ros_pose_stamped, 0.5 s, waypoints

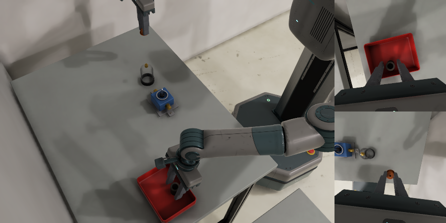R 666 -343 158, 0 0 -100, 4 -100 0, 24. L 835 270 34, 21 1 -98, 4 -100 0, 48. Camera 1019 608 1041, -24 -51 -82, -90 44 0
right_pose: {position: {x: 0.6662, y: -0.3433, z: 0.1580}, orientation: {x: 1.000, y: 0.021, z: -0.002, w: 0.002}}
right_gripper: {position: 0.0239}
left_pose: {position: {x: 0.8347, y: 0.2700, z: 0.0344}, orientation: {x: -0.994, y: -0.018, z: -0.105, w: 0.002}}
left_gripper: {position: 0.0478}

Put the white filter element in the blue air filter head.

right_pose: {position: {x: 0.6663, y: -0.3432, z: 0.1580}, orientation: {x: 1.000, y: 0.021, z: -0.002, w: 0.001}}
right_gripper: {position: 0.0140}
left_pose: {position: {x: 0.8034, y: 0.2496, z: 0.0906}, orientation: {x: -0.997, y: -0.018, z: -0.071, w: 0.004}}
left_gripper: {position: 0.0528}
